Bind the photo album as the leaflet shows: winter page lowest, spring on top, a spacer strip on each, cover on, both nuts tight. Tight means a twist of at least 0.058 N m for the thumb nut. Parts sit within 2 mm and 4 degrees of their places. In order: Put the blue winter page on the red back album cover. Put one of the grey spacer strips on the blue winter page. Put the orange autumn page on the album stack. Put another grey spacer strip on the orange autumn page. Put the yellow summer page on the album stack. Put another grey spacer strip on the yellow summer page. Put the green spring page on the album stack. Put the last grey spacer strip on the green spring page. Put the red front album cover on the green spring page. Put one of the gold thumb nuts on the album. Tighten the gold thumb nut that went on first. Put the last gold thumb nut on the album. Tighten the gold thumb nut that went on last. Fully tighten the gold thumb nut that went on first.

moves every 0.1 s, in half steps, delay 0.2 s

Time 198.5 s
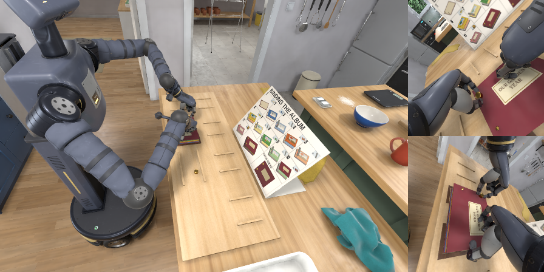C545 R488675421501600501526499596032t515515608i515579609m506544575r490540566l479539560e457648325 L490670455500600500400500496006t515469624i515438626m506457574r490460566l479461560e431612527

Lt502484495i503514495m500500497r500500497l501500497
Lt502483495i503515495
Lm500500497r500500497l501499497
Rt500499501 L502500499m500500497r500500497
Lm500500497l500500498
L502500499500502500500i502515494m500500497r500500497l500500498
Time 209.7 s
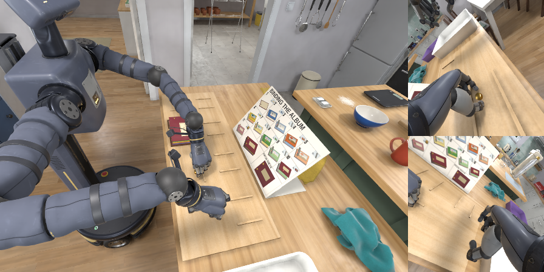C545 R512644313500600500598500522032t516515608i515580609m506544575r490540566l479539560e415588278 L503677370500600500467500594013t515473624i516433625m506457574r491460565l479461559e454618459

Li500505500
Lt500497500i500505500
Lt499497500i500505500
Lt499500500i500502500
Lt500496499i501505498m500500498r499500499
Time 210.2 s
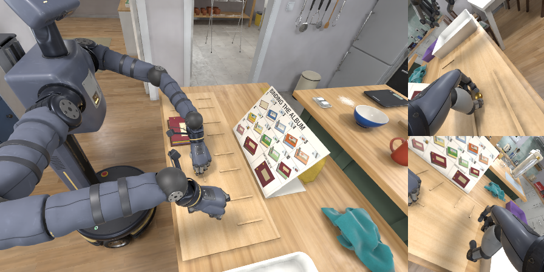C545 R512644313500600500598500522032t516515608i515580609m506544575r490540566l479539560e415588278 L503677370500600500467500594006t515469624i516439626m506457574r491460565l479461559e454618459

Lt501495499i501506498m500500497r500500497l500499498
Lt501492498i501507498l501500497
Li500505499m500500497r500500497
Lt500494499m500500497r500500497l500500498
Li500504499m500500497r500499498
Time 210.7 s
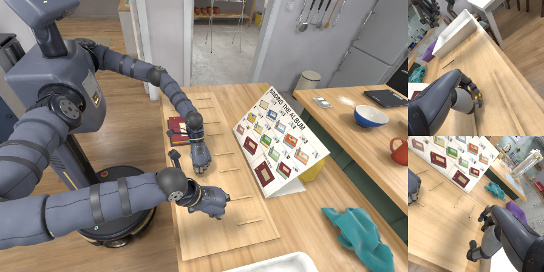C545 R512644313500600500598500522032t516515608i515580609m506544575r490540566l479539560e415588278 L503677370500600500467500594005t515469624i516440625m506457572r490460563l479461557e454618459

Lm500500497l500499499
Lt501495499l500499499
hold
L501498502
L501478502
L497452505500498500500
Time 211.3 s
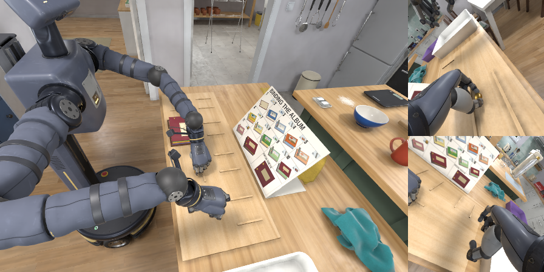C545 R512644313500600500598500522032t516515608i515580609m506544575r490540566l479539560e415588278 L503677370500600500467500594005t515468625i515440626m506456568r491459560l478460555e454618459

L491432521500490500500e512452538
L483430544500478500500e510450570
L473456569500458500500e503480590
L467484585500440500500e493504599
L467498585500432500500
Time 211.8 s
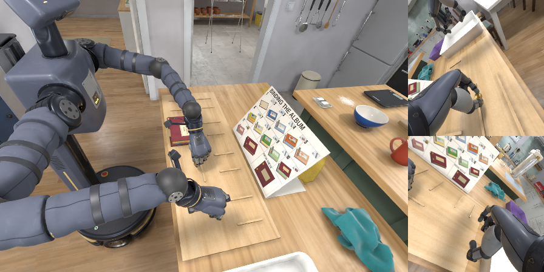C545 R512644312500600500598500522032t516515608i515580609m506544575r490540566l479539560e415589278 L502665374500600500460500591005t516468625i515440626m506456568r491459560l479460555e456609467

L467502579501430502500
L470502572501430502500t500494498i501506498
L472502572501430502500r499499499
L474502571501430502500m500499499
L474500571502430501500l500499499
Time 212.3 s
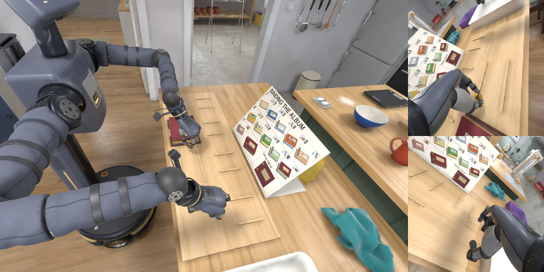C545 R512644313500600500598500522032t516515608i515580609m506544575r490540566l479539560e415588278 L493663396500600499415501553005t516468625i516440626m506456568r491459560l479460555e454609488

L473500569502430501500e497500511
L473502567502430501500e498498509
L473502567502430501500e501494502
L471504570502430501500e499504502
L470504574502430501500e498494509
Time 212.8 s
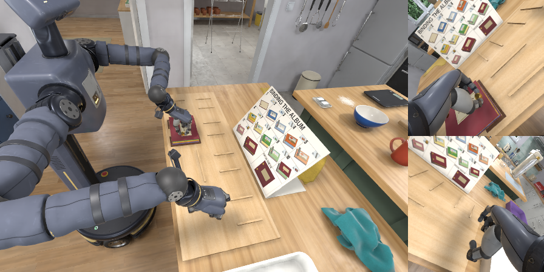C545 R512644313500600500598500522032t516515608i515580609m506544575r490540566l479539560e415589278 L485663416500600499401500486005t515468624i516441625m506455567r490458559l478459554e452610494

L467504579503430503500e499472513
L467502585503430503500e498452517
L466500588502434501500e494446524
Re500500500 L466502584502448501500e488446534
L472508572501466504500e485448531
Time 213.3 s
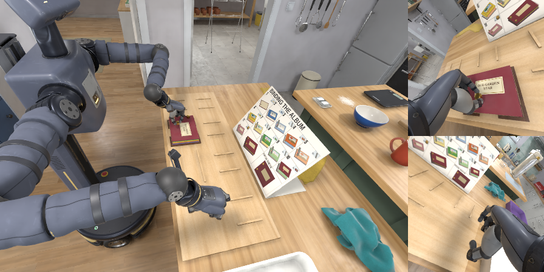C545 R512644313500600500598500522032t516515608i515580609m506544575r490540566l479539560e415589278 L477663437501600499429500430005t515468624i516441625m506455567r490458559l478459554e450603499

L482518550501482504500e489458522
L491524527e495476505
L496518509i501504499e499488498
Lt501495499
Li500504499m500501501l501501501
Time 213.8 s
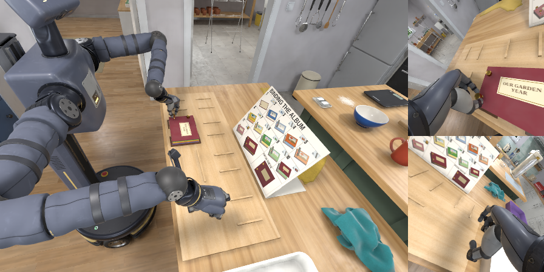C545 R512643313500600500598500522032t516515608i515580609m506544575r490540566l479539560e415588278 L472666450501600499446500416005t515468624i516441625m506455567r490458559l478459554e448594504

Lr500500501
L501502502
L505504503
L507506504
L505504505
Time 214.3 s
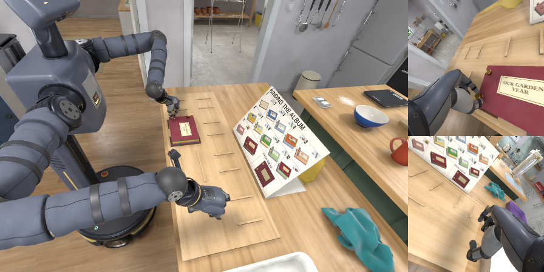C545 R512644313500600500598500522032t516515608i515580609m506544575r490540566l479539560e414589278 L472667450500600500446500416005t516468624i516440626m506456568r490458560l479460555e448594504

hold
hold
hold
L499500498
hold
L499502498
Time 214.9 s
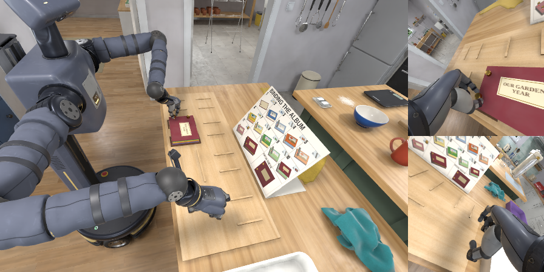C545 R512644313500600500598500522032t516515608i515580609m506544575r490540566l479539560e414589278 L473668451500600500446500416005t516468624i516440626m506456568r490458560l479460555e448594504

hold
L500504500
L501506502
L499508502
L500500500
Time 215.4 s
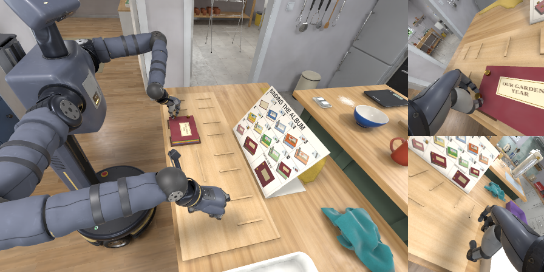C545 R512644313500600500598500522032t516515608i515580609m506544575r490540566l479539560e414589278 L473669451500600500446500416005t516468624i516440626m506456568r490458560l479460555e448595504

L500498500
hold
hold
hold
hold
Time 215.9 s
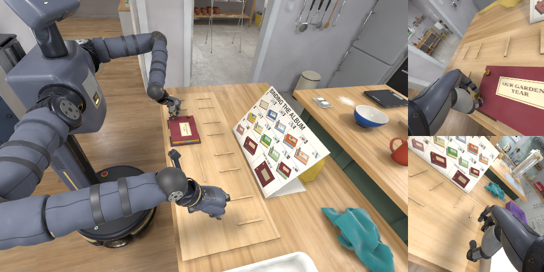C545 R512644313500600500598500522032t516515608i515580609m506544575r490540566l479539560e414589278 L473669451500600500446500416005t516468624i516440626m506456568r490458560l479460555e448595504

hold
L498496501
L500494500
L500494500
hold
Lt499495499
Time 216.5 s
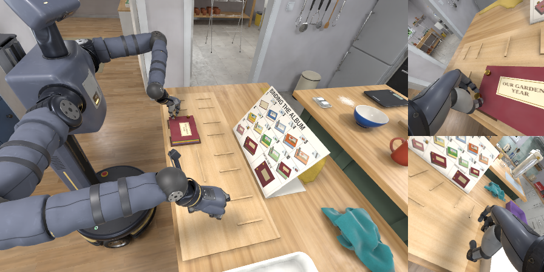C545 R512644313500600500598500522032t516515608i515580609m506544575r490540566l479539560e414589278 L473668451500600500446500416005t516468624i516440626m506456568r490458560l479460555e448594504

hold
hold
hold
L500502500
hold
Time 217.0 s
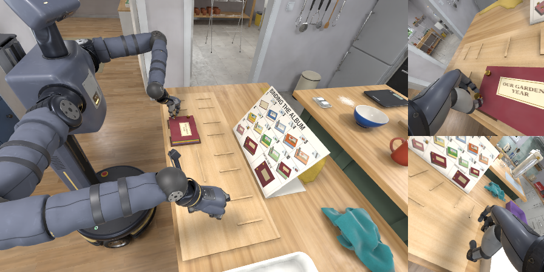C545 R512644313500600500598500522032t516515608i515580609m506544575r490540566l479539560e414589278 L473668451500600500446500416005t515468624i516440626m506456568r490458560l479460555e448594504

hold
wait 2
L499498496
L499500496
L499502498
L500504500
